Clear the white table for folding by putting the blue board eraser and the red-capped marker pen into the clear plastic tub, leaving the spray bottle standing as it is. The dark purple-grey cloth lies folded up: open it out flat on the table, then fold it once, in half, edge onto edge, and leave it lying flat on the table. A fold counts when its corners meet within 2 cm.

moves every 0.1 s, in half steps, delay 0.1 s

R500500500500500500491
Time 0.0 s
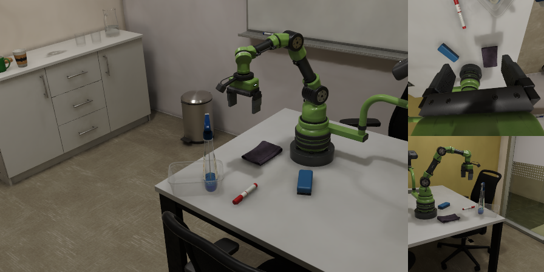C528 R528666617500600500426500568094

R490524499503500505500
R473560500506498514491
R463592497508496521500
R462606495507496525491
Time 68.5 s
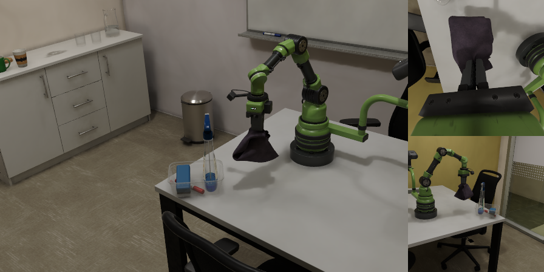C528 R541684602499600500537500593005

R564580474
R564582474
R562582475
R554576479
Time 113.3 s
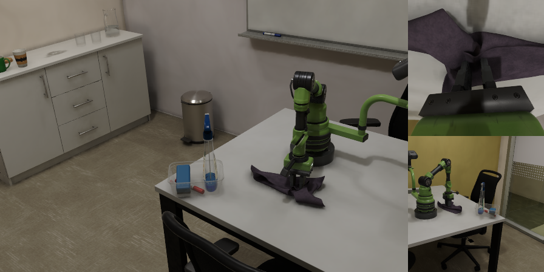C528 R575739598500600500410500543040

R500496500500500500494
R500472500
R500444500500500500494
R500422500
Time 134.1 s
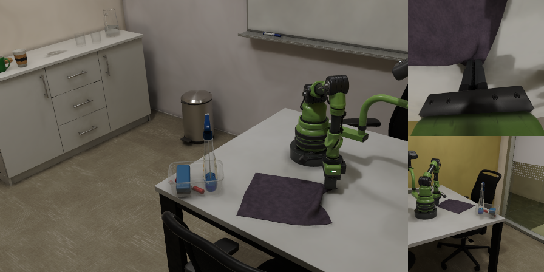C528 R604740597500600500512500599003

R516426515500468500500
R521410521500456500500
R522406523502452501500
R524406524502452501500
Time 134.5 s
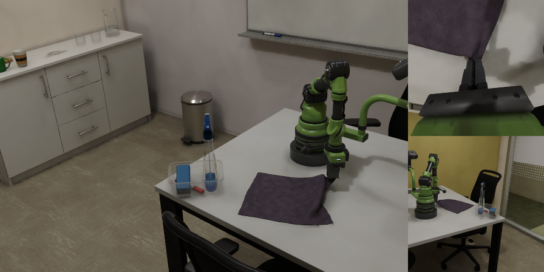C528 R606726600500600499491501600003

R524410524502454501500
R518438518500466500500
R510468509
hold
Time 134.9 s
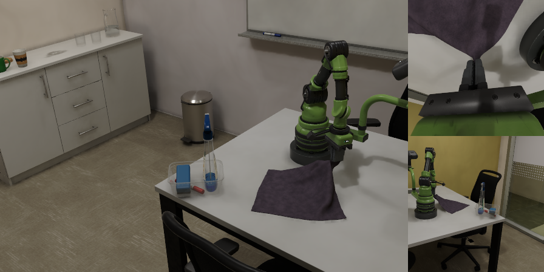C528 R610714603500600499470501595003

hold
hold
hold
hold
hold
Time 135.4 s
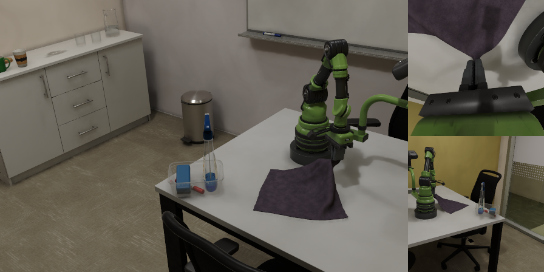C528 R610714603500600500470500595003

hold
hold
hold
hold
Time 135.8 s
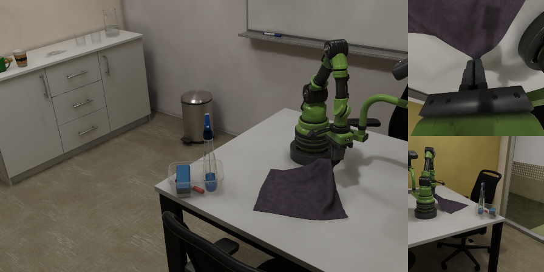C528 R610714603500600500470500595003

hold
hold
hold
hold
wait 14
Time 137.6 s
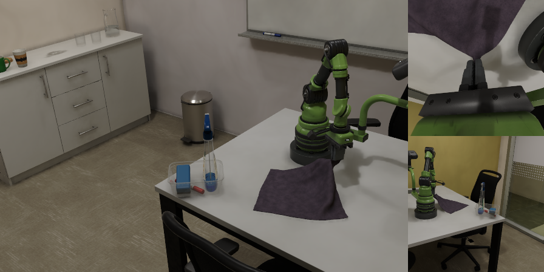C528 R610714603500600500470500595003

hold
hold
hold
R513520504500498500500
R527538508500496500500
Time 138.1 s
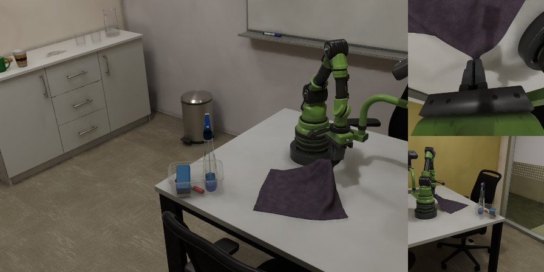C528 R611716603500600500469500595003

R538554512502494501500
R541558510501492498500
R539558510501492498500
R534558510
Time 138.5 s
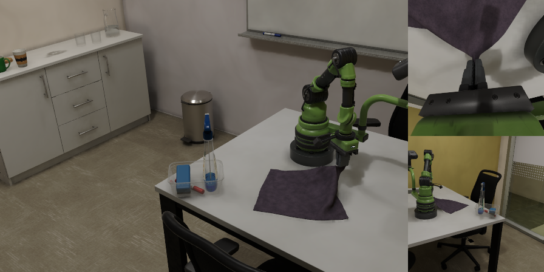C528 R618726605500600500465500594003

R529556509500496500500
R523554507501496498500
R522552504501496496500
R519550508502498492500
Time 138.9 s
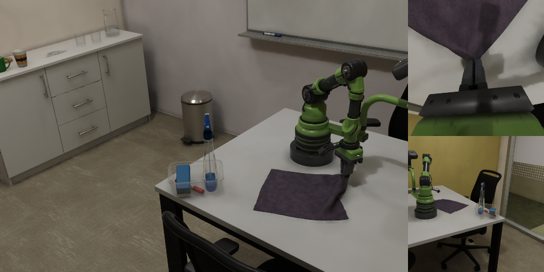C528 R621734606500600501464500593003

R513536506
R505518504501500496540
R502504501501500498540
R500500500500500500538
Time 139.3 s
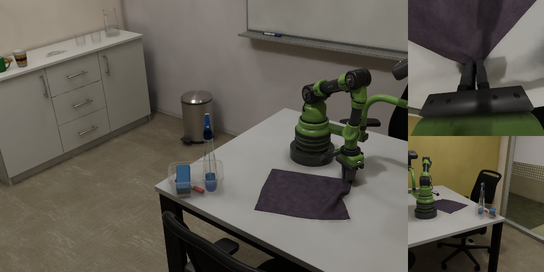C528 R623739607503600501463500593029

hold
hold
hold
hold
R498460501499500504500
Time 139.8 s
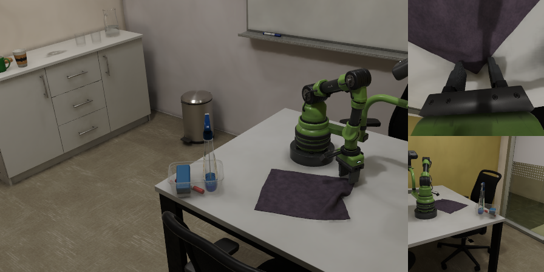C528 R623739607503600501463500593045

R496424501498500506497
R487412502498508506500
R480430504499518504497
R477456508500530500500
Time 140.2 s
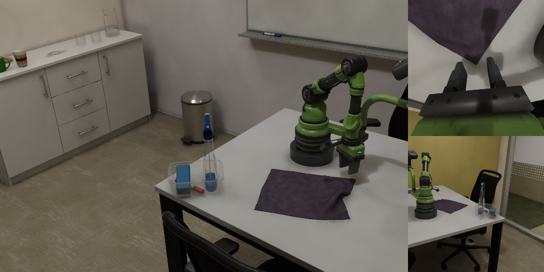C528 R621726607500600500467500595039

R477474508500536500497
R477484506501540498500
R477488506501542498496
R475490507501542498500
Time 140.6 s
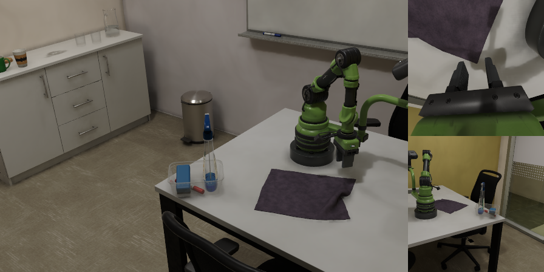C528 R617722609500600500493500600032

R472492508502542499497
R470494508502542501500
R470494508500542500497
R471496506500542500500
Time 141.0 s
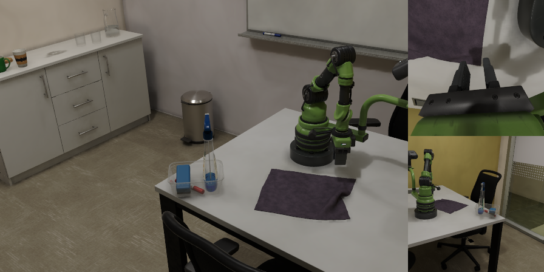C528 R612721610500600500515500599026

R474496505500540500500
R482498505500528500500
R491500503
hold
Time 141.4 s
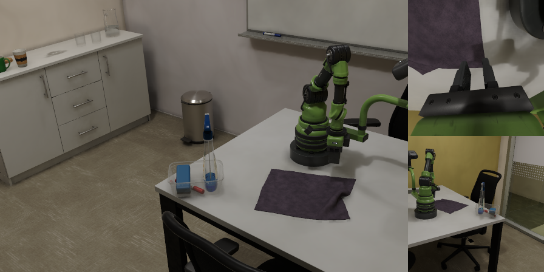C528 R609720610500600500533500594026

hold
hold
R496502472500496500500
R493504446500492500500
R490506424499488502500
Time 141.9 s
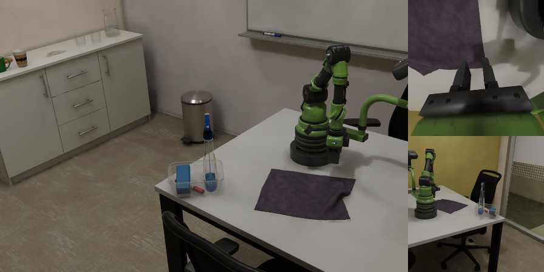C528 R609721608501600500532500595026

R487510406499484502500
R484510388499482502500
R483512376500480500500
R483512371500480500500
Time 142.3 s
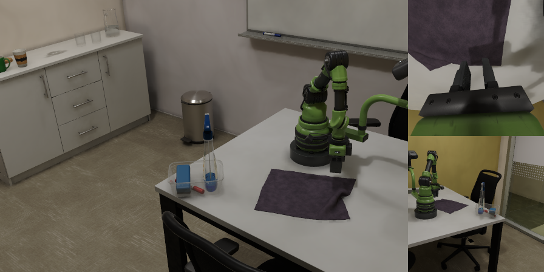C528 R606722589500600501522499598026

R485512372498480499500
R483512371498480499500
R485526376498480499500
R486544387498482499500
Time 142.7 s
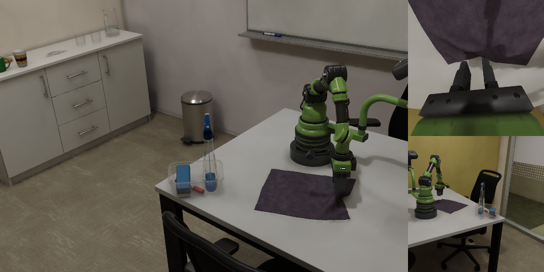C528 R604724569500600501512499599026

R491564420498486499500
R496578457
R498574485
R501562498
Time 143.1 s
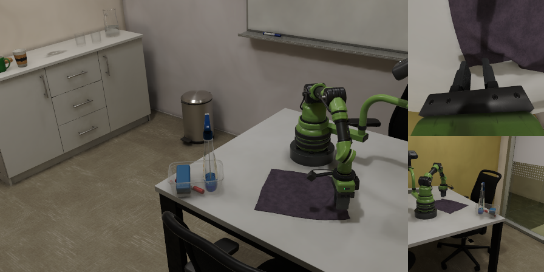C528 R602735556500600501504499600026

R500538500
hold
hold
hold
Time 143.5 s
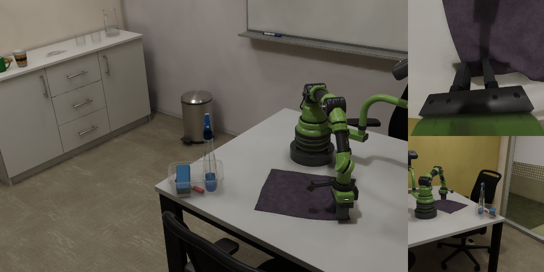C528 R602741556500600500504500600026

R502506501500500500494
hold
hold
R499506502500500500494
hold
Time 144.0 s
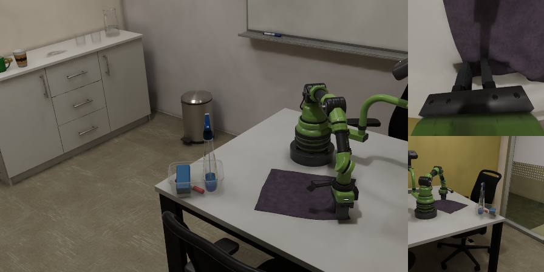C528 R602741556500600500504500600015

R499506502500500500495
hold
R501506502502500501497
hold
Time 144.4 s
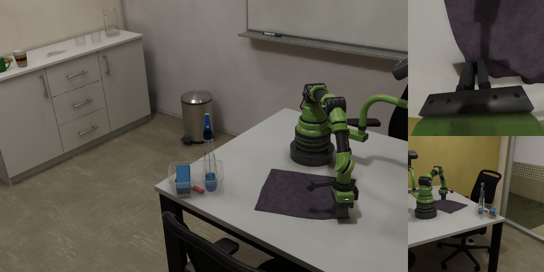C528 R602741556500600500504500600006

R501506502500500500497
R501506502500500500500
hold
hold
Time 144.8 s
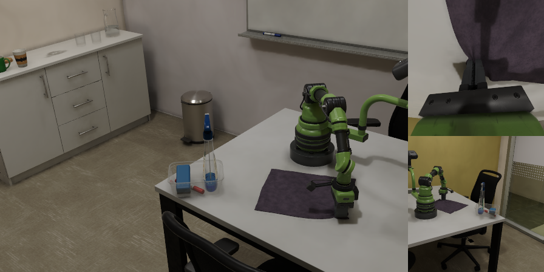C528 R602741556500600500504500600003

hold
R499496502
R500486500500502500500
R497476495500512500500
R495468490500524500500
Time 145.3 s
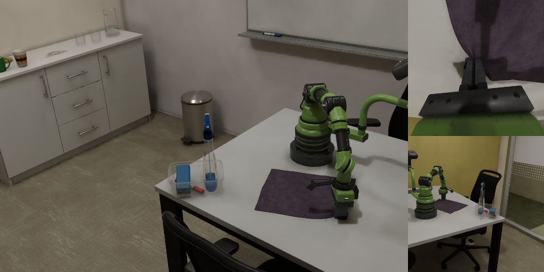C528 R602739556500600500506500600003

R492464485500534500500
R491464483500540500500
R491462481500542500500
R491464481500542500500
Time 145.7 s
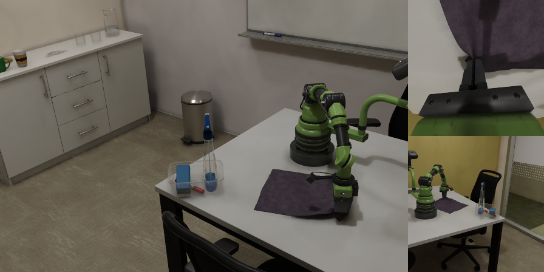C528 R601733553500600500528500596003

R491464481500542500500
R491466481500540500500
R493476488500528500500
R496488493
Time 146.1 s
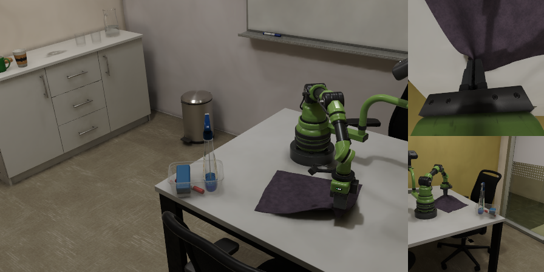C528 R599727550500600500549500587003

hold
hold
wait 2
R506524487500494500500
R511548472500490500500
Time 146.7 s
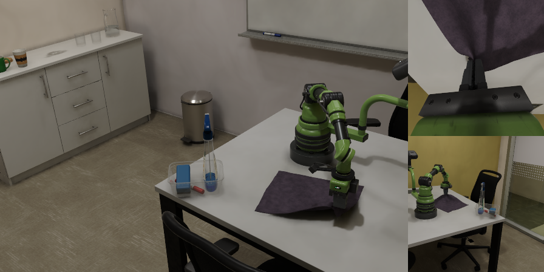C528 R599727550500600500550500586003

R512566468496486499500
R510564474492488500500
R505544483
R503522490496496501540
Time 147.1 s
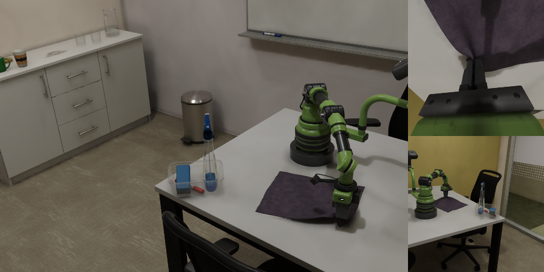C528 R601737545500600498544502590003

R501506496498498499540
R500500500500498500540
R500500500500500500500
hold
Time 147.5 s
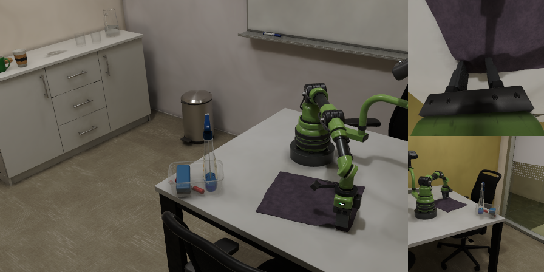C528 R601739544500600497543503590045

hold
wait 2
R501454502
R503414509500500500496
R509406532
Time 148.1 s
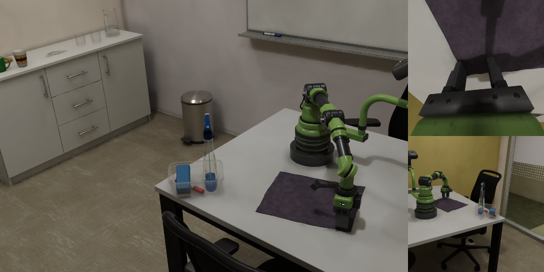C528 R601735544500600497543503590045

R514434558
R519462581502500499495
R523478603
R529486619504500499496
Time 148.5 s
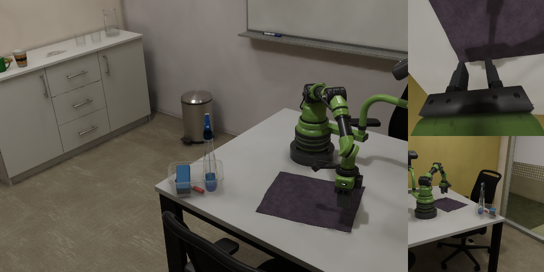C528 R603723554500600496543503590036

R531490633
R532492635504498501495
R533494638
R533494638504500499496
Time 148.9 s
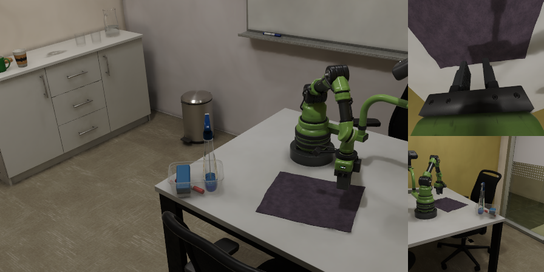C528 R608722576500600497542502591027

R533494638504500499500
R531494626504500499500
R519496587
hold
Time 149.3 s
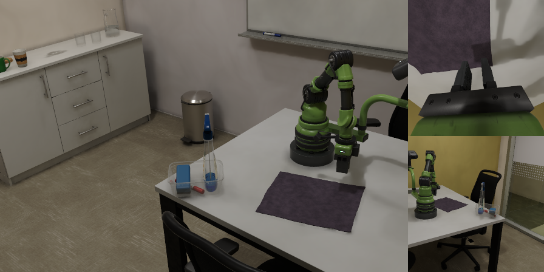C528 R614720599500600499542501591023

hold
hold
hold
R504542493502500501503
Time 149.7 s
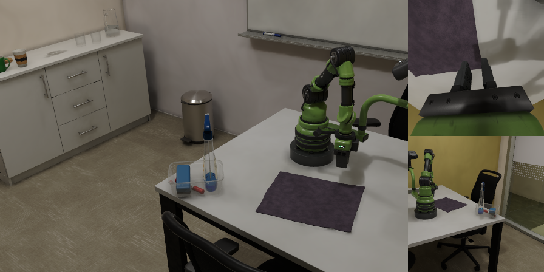C528 R614720602500600499542500591023

R506582487
R507602485
R505592489
R504570493
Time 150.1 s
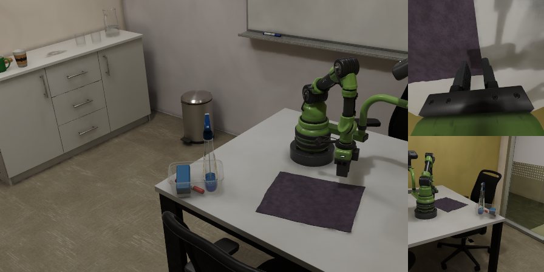C528 R615733600500600501542500591026

R501552496
R501530498
hold
R500504500
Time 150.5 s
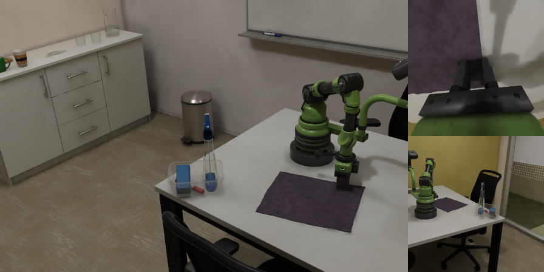C528 R616741599500600500542500591026

hold
R500506500
R500506500500498500494
hold
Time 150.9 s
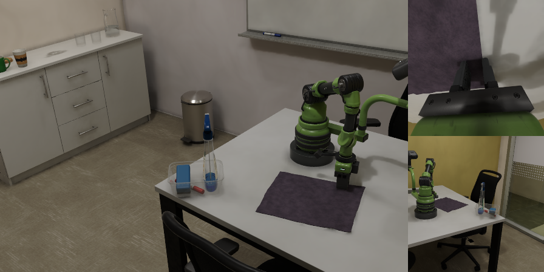C528 R616741599500600500542500591026

hold
R500506500500500500494
hold
R499506502500500500495
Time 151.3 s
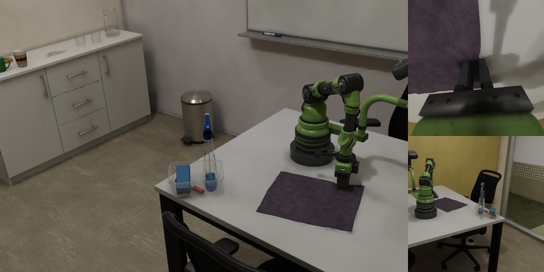C528 R616741599500600500542500591015

hold
R499506502500500500497
hold
R500506500502500501497
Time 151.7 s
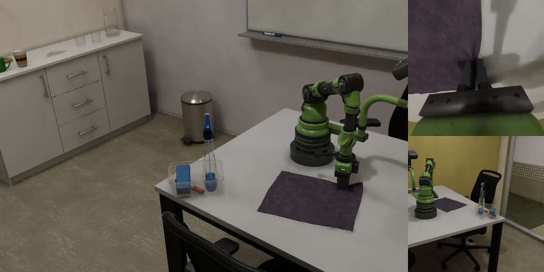C528 R616741599500600499542501591008

hold
hold
hold
R499506502500500500497
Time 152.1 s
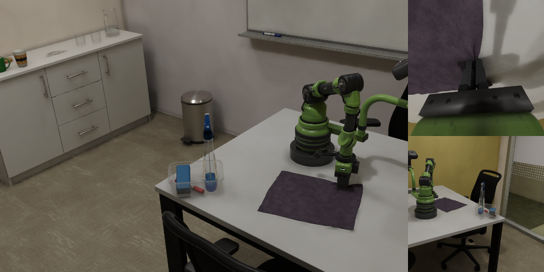C528 R616741599500600500541500591005

hold
hold
hold
R500496500
R497482497500500500504
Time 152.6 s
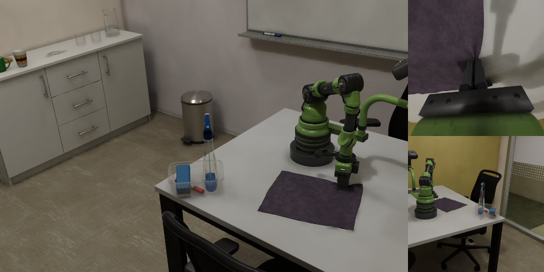C528 R616741599500600500542500591002

R489460476
R479438454
R470422432
R464418424
